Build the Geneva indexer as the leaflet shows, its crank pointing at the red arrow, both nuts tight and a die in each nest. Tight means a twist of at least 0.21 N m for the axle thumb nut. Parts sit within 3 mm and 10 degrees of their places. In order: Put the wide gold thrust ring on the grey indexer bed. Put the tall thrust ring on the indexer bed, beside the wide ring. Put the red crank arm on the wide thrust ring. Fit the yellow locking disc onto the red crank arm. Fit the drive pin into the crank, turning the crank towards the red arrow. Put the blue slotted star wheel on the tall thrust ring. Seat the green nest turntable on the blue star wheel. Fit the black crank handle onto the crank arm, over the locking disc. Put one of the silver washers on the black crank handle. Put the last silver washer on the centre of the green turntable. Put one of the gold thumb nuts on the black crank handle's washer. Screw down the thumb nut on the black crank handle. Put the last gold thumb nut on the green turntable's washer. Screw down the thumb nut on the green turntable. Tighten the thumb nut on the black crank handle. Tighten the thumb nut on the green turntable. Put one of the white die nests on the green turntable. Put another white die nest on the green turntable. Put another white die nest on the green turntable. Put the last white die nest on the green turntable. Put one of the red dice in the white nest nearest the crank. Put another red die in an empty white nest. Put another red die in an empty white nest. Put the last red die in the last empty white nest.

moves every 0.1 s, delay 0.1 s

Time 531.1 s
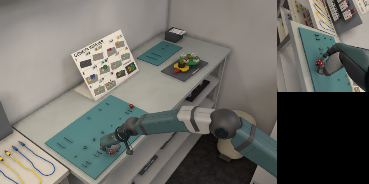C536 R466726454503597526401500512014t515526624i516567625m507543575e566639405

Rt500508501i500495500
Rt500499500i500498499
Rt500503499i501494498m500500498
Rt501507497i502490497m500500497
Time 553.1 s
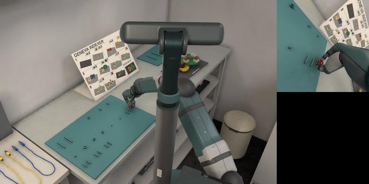C536 R488726535516598514434500575005t515533624i515562625m506544569e536631439

R500500499501497498500m500500497
R500501499503494497500
R500501499503495497500m500500497
R500500499502496498500
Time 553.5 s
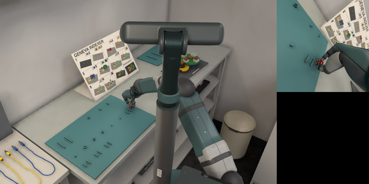C536 R488726535518597517430500571005t515533624i515562625m506544565e535631439

R500500499503496497500
R500501499504494497500m500501499
R500501499503495497500
R500500499502497498500
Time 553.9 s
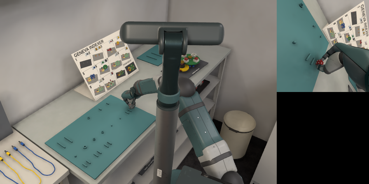C536 R488726535520595523425500566005t515533624i515562625m506544563e535630438

R500501499503496498500
R500501499504494497500
R500501499503495497500
R500501499502496498500
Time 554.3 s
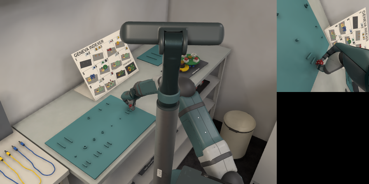C536 R488726535522593529421500561006t515533624i515562625m506545563e535629438

R500501499504495497500
R500501499505494497500
R500501499504495497500
R500501500502497498500
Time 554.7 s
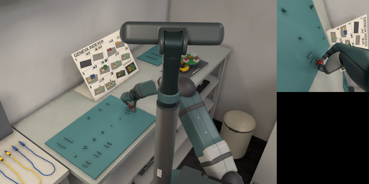C536 R488726534523591536417500555005t516533624i515562625m506545563e535629437

hold
hold
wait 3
Rt500504499i501495499
Rt500501500i500499500
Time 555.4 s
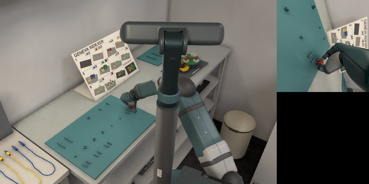C536 R488726534524590537416500554006t515533624i515562625m506545563e535629437

Rt500498500i500502500
Rt500496500i500504500
hold
Rt500497500m500500501
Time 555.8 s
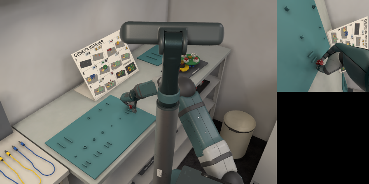C536 R488727535524590537416500554010t515530624i515565625m506545563e535629437

Rt500498500i500501500m500499505
Rt500498500i500501500m500500506
Rm500498505
Rm500500505
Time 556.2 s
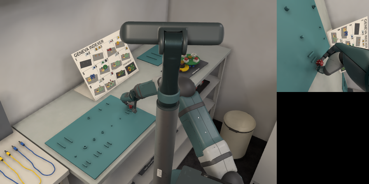C536 R488727535524590537416500554013t515527624i515567625m506544568e535629437

Rt500499500m500500505
hold
hold
R500499500m500500501
R500498500t500504501i500495500m500500501
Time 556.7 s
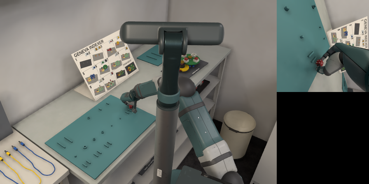C536 R488726535524590537416500554014t515526624i515568625m506543573e535629437

Rt500501500i500497500
Rt500505499i500495499m500500499
Rt500505500i500495500m500500501
Rt500503500i500496500
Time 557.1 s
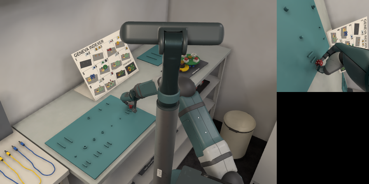C536 R488726535524590537416500554010t515529624i516564625m506543574e535628437

Rt500498500i500501500m500500501
Rt501502499i501497499m500500499
Rt501506498i501494498m500500497
Rt501509498i501491497
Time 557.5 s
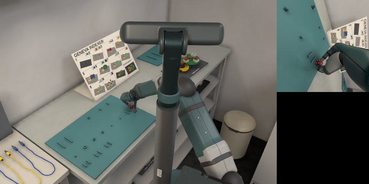C536 R488726535524590537416500554008t515530624i516562625m506543574e535628437

Rm500500497
Rt500509498i501492498m500500497
Rm500500497
Rm500500497
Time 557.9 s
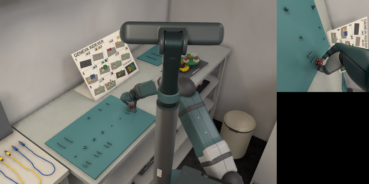C536 R488726535524590537416500554006t515531624i516561625m506544571e535628437

R500499500t501508498m500500497
R501494500
R504486500m500500497
R519477497500503500500
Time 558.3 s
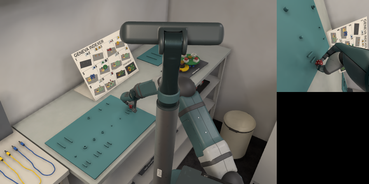C536 R488725535524590537416500554006t515532624i516561625m507544567e535628437

R536471495500505500500m500500497
R544466494500506500500
R544467494500506500500
R537474496500506500500m500501499
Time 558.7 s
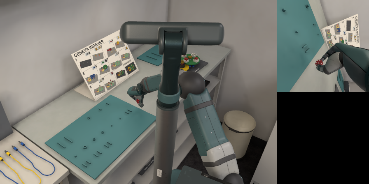C536 R500714533526590536419500559006t515532624i516561625m507544564e542619431

R528481498499504500500
R519488499499503500500
R511493499
R506496500
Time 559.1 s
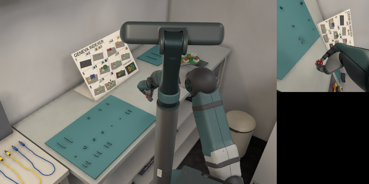C536 R512705531528590534423500564006t515532624i516561625m507545563e548612426

hold
R501500501500500500500
hold
hold
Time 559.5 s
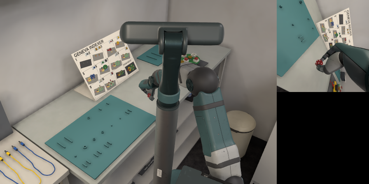C536 R513704531528590534424500564006t515532624i516561625m507545563e549612425

hold
B501500499
B506500499
B514500499
B522500499
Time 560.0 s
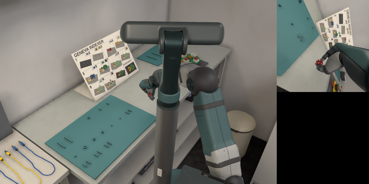C536 R514704532528590534424500565006t515532624i516561625m507545563e549612426

B529500498
B536500497
B542500497
B548500496
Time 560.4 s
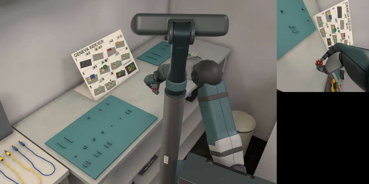C536 R521704545528590534424500565006t515532624i516561625m507545563e555612436

B554500496
B559500496
B563500495
B567500494
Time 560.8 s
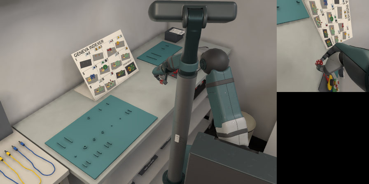C536 R534704566529590533425500566006t515532624i516561625m507545563e566612456

B570499494
B572499494
B574500496
B574500497
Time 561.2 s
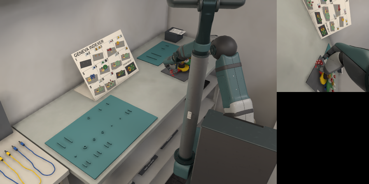C536 R552704593529590533426500567006t515532624i516561625m507545563e581612482

B574500495
B572500494
B571500495
B568499494
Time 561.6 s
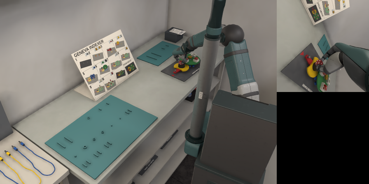C536 R569704620530590532427500568006t515532624i516561625m507545563e597612509

B565499495
B562500497
B557500498
B552500496
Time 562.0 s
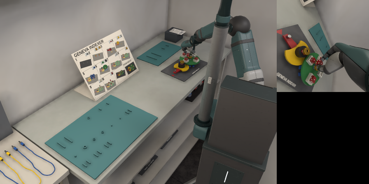C536 R585704644530590532428500569006t515532624i516561625m507545563e612612534

B545500496
B540500497
B533500497
B526500498
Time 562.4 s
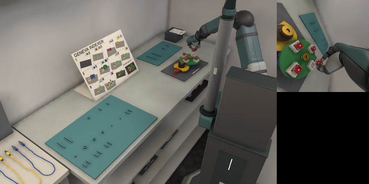C536 R596704661531590531428500570006t515532624i516561625m507545563e623612551

B518500499
B511500499
hold
hold
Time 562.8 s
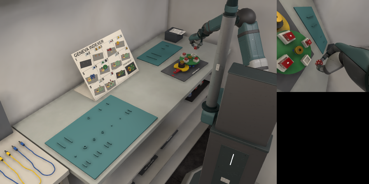C536 R600704667531590531429500570006t515532624i516561625m507545563e628612558

hold
hold
hold
hold
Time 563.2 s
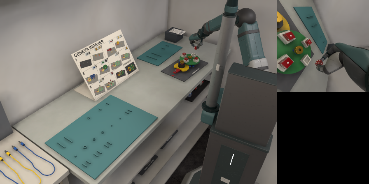C536 R600704667531590531429500570006t515532624i516561625m507545563e628612558

R493509490500499501500
R488518483
R491517486500499501500
R497511494
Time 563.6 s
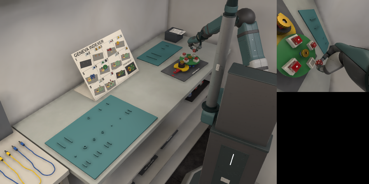C536 R597709662529590532428499569006t515532624i516561625m507545563e627612558

R499505499
hold
hold
hold
hold
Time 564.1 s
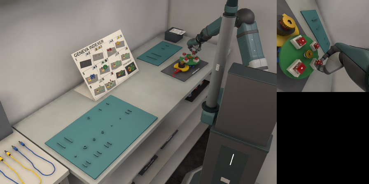C536 R597711662529590532428499569006t515532624i516561625m507545563e626612558

R500502500
R500504500
R500505501
R500504500
R501502500
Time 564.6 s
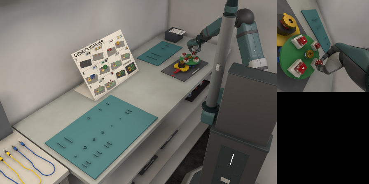C536 R597712662529590532428499569006t515532624i516561625m507545563e626613559

hold
R500500500
hold
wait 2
R500502500
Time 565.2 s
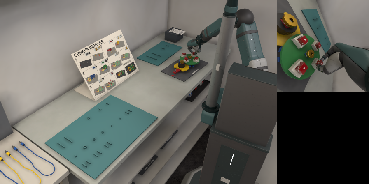C536 R597713662529590532428499569006t515532624i516561625m507545563e626613559

R500503500t501506499i501493498
Rt500502499i500498499
Rt500499500i500501500
Rt500497500i500503500
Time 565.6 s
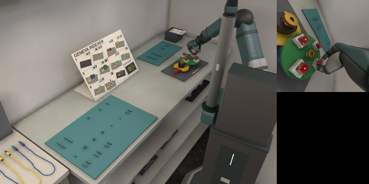C536 R597714662529590532428499569007t515531624i515561625m507545563e626613559

Rt500496500i500504500
hold
Ri500504500m500499503
Rt500499500m500499506
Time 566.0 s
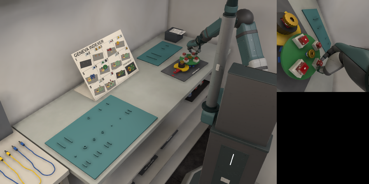C536 R597714662529590532428499569013t515527624i515565625m507545563e626613559

Rm500500507
Rt500499500m500500506
Rm500500502
Rm499500502
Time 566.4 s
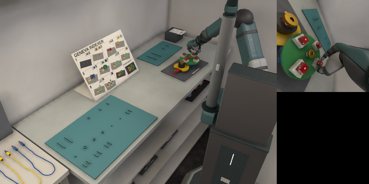C536 R597714662529590532428499569015t515526624i516568625m507544570e626613559

Rm499500502
hold
R500495500m500500502
R501488500m500500502
R503480503500501500500
R506477506
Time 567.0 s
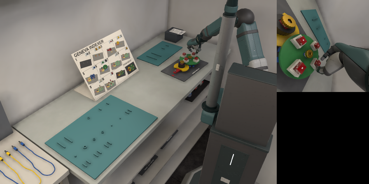C536 R597710662529590532428499569015t515526624i516568625m506543574e626612558

R508483509500502500500
R509491510500502500500
R508497508500502500500
R506498505
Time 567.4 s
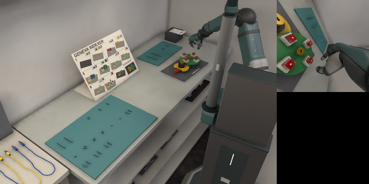C536 R600704666530590531430499571015t515526624i516568625m506543574e628611558

hold
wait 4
R500500500t500498501i499502501
Rt500490502i499511502
Rt500478502i499522501
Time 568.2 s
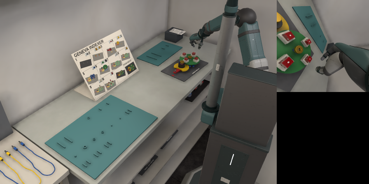C536 R601704667530590531430499571017t515525624i515570626m506543574e628612558

Rt501472500i500531498
Rt501472497
Ri501515497
Rt500490498
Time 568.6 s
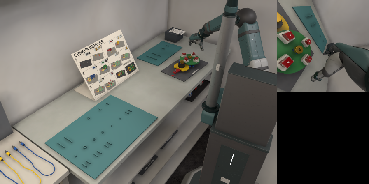C536 R601704667530590531430499571064t515494624i515601625m506543574e628612558

hold
hold
Ri500501500
R499500498500500501500t500508502i500486502
R494501493499501502500t500516501i500482498
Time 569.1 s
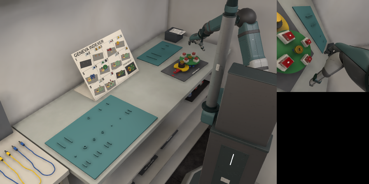C536 R601704666530590531430499571072t515488623i515605624m506543574e628612558

R488502487498503504500t500515500
R483503481496504507500t500511496i500488486
R479503477495505508500t500508491i501489485
R477504475495505508500t501511484i501490488
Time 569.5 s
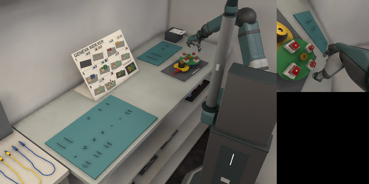C536 R595705660525593526434497575042t515506622i516582616m506543574e627610556

R477503476495505508500t501510486i501491495
R477503475495505508500t501511491i501491499
R477504475494505508500t500510496i500495499
R476504475494505507500t500506499i500495500
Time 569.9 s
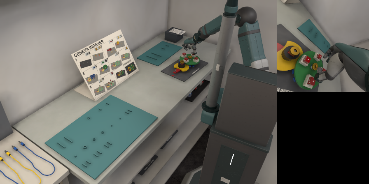C536 R585707650515597518440495580023t517519607i517570608m506543574e625608551

R476504476494505507500
R476504475494505507500i500498500
R476504475495505507500
R476504475494504507500t500503500
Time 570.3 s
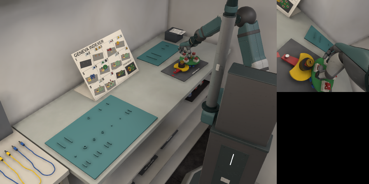C536 R575709639505599509446496584017t517523607i517567608m506543574e623606548

R476504475494504506500t500500499i500499500
R476506475494504506500t500502499i500497499m500500499
R478510476494505506500t501500500i500499500m501500500
R481517480495504505500t500502500i500498499m500500499
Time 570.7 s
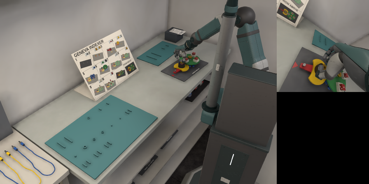C536 R565711629497600501452498588014t517525606i517566607m506543574e620605545

R484522484496503504500t501502500i500501500m500500501
R490521490t500502500
R495517495
R498511498
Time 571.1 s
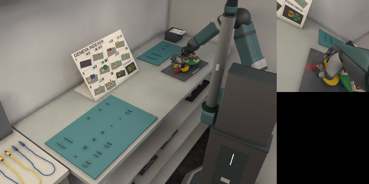C536 R560719623492600496455500590013t517527606i518566607m506543574e616607546

R499506499
R500502500
hold
hold
hold
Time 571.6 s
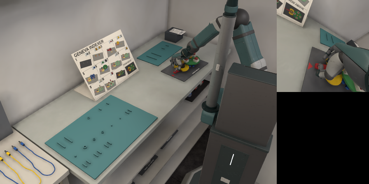C536 R560722623492600496455500589013t517527606i518566607m506543574e615609548

hold
R502488500
R506476500501500500500
R519469500504498498500
R532469500507496496500
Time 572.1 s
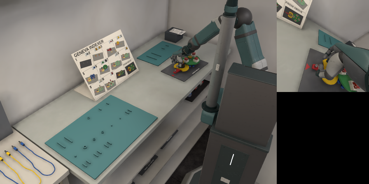C536 R561715623492600497455499589013t517527606i518566607m506543574e617607545

R543479501510495495500
R548492501511495493500
R547506502510496493500
R542516502509497493500
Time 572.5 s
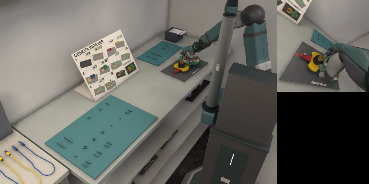C536 R579708623500599512449490585013t517527606i518566607m506543574e626601537

R532525502507498494500
R522530502505499496500
R512527501
R506519501501500499500
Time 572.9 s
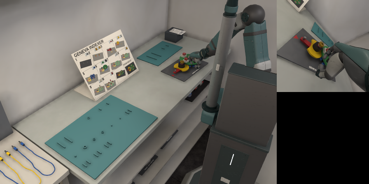C536 R590718624506598520446486583013t517527606i518566607m506543574e628602540

R503511500
R501507500
hold
hold
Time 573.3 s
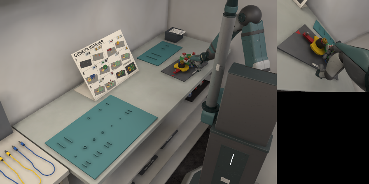C536 R592724624507597521445486583013t517527606i518566607m506543574e627604544

hold
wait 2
R499489502
R497479506499501501500
R490474516497504503500
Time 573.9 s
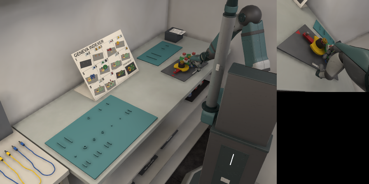C536 R592722625507597521445486583013t517527606i518566607m506543574e627603543

R482476528495506506500
R476483537493508507500
R474490540493509508500
R474493541493509508500
